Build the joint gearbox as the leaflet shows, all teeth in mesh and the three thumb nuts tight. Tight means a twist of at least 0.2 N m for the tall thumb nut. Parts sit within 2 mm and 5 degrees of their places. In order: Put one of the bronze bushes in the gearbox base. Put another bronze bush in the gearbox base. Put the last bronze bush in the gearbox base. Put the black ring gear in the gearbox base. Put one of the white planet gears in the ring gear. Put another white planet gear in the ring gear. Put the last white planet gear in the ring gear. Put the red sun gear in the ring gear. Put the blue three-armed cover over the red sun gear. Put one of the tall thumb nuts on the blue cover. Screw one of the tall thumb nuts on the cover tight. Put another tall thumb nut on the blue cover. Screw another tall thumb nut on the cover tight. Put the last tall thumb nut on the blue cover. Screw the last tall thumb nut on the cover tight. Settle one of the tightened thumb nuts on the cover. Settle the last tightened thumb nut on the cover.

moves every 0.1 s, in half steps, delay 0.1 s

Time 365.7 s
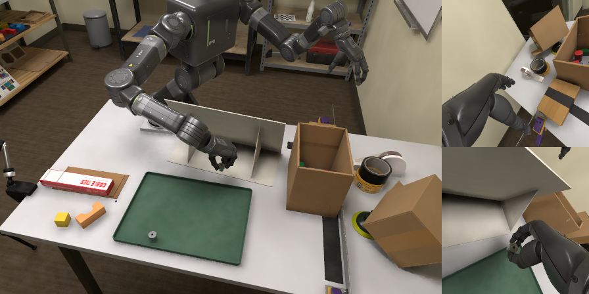C543 R506690432501600500588499547017t515530624i524563625m506562625r490543556l478542551e426637466 L618644503499600500424499565096t515512623i521394624m504394625r487393622l472396602e584649574

Rt501512497i499493498m500496498
Rt501510497 B495500494
Rt501509498i499494498m500497499 B487501482
Rt501508498 B478502469
B469504457
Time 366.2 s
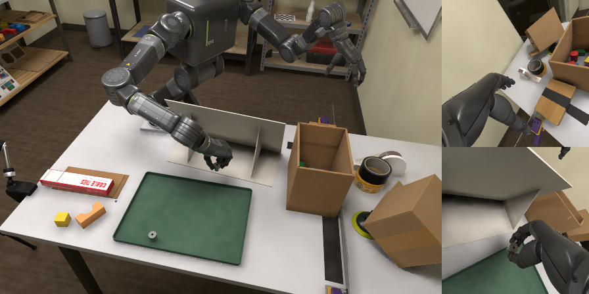C543 R496691434500600501590500543017t515530624i524563625m506562625r490543556l478542551e417636472 L611644499499600501427499568096t515512623i521394624m504394625r487393622l472396602e580650573

B461505446
B454506436
B450506430
B445507424
B442508420
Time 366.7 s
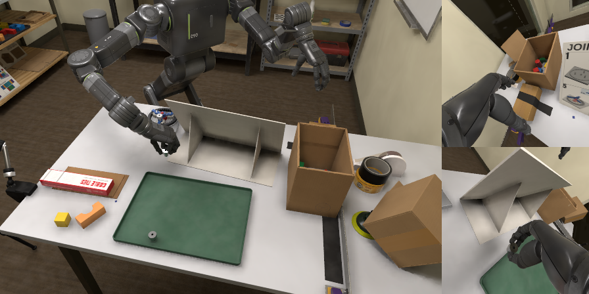C543 R445691455501600500598499521017t515530624i524563625m506562625r490543556l478542551e377636509 L572644492499600501445499583096t515512623i521394624m504394625r487393622l472396602e559650570

B442508419
B444508422
B446508424
B450507430
B456505439
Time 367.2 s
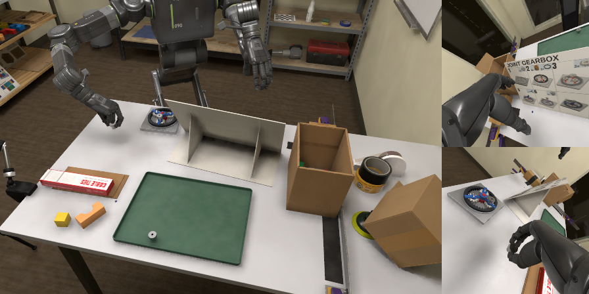C543 R392690495501600500600499493017t515530624i524562625m506562625r490543556l478542551e343637565 L524643496500600501470499595096t515512623i521394624m504394625r487393622l472396602e534649573

B462504448
B470503458
B480502471
B489501484
hold
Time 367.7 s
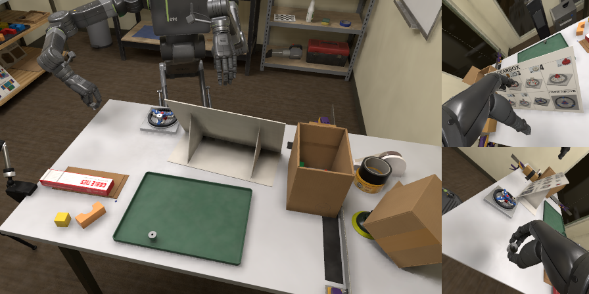C543 R371690519501600499598499480017t515530624i524562625m506562625r490543556l478542551e331637595 L502643503500600500483500599096t515512623i521394624m504394625r487393622l472396602e522649577

hold
hold
hold
hold
hold
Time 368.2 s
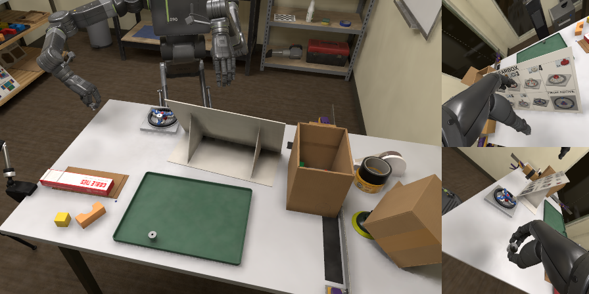C543 R371691518501600500598499480017t515530624i524562625m506562625r490543556l478542551e331637595 L502644502500600501483499599096t515512623i521394624m504394625r487393622l472396602e522649577

hold
hold
R519498506500488500500
R542498513500472500500
R572498520500454500500
